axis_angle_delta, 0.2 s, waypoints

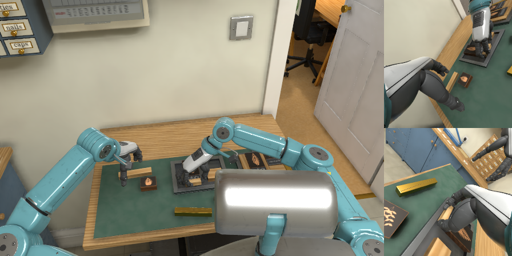R 526 80 929, 0 0 -100, -13 99 0, 38, tips 14 20 124, 21 62 124, 4 83 126. L 520 281 1032, 0 0 -100, -90 43 0, 89, tips 15 5 125, 21 -99 126, 4 -99 125. Camera -155 171 1729, 77 -10 -63, -15 -99 -3

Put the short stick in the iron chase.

right position: 0.1 0.0 -0.2; rotation: 0.18 0.61 -0.78 0.3; gripper: 2.3; thumb: -0.1 2.6 -0.7; index: 0.0 0.2 0.1; middle: 0.2 -2.5 -0.8
left position: 0.0 0.0 0.0; gripper: 9.0; thumb: 0.0 0.0 0.0; index: 0.0 0.0 0.0; middle: 0.0 0.0 0.0
